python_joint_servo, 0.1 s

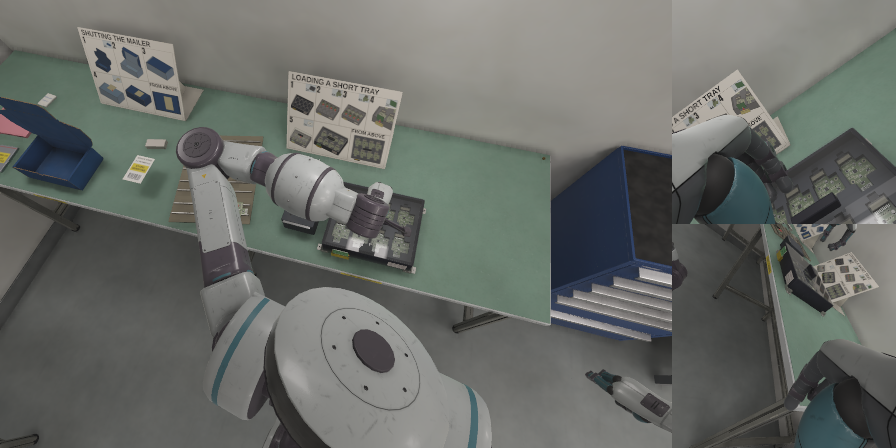R joints 76 118 -78 109 146 -52 -108, 372 -651 118, 21 -8 -98, 36 93 0, 43, tips 22 14 154, 21 101 155, 8 55 93. L joints 118 48 -87 141 58 -100 99, 546 107 225, 2 2 -100, -98 -18 -2, 36, tips 22 -30 154, 30 -86 155, 6 -86 154. Torso joints 454. Base. Camera 110 24 1112, 36 19 -91, 43 -90 -1
right.servo_j([1.326, 2.067, -1.356, 1.908, 2.543, -0.902, -1.893])
right.gripper.move(0.043)
right.move_thumb(0.022, 0.014, 0.154)
right.move_index(0.021, 0.101, 0.155)
right.move_middle(0.008, 0.055, 0.093)
left.servo_j([2.068, 0.846, -1.510, 2.468, 1.007, -1.753, 1.722])
left.gripper.move(0.036)
left.move_thumb(0.022, -0.030, 0.154)
left.move_index(0.030, -0.086, 0.155)
left.move_middle(0.006, -0.086, 0.154)
torso.move(0.454)
base.move(0.000, 0.000, 0.000)

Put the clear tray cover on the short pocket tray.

finish()
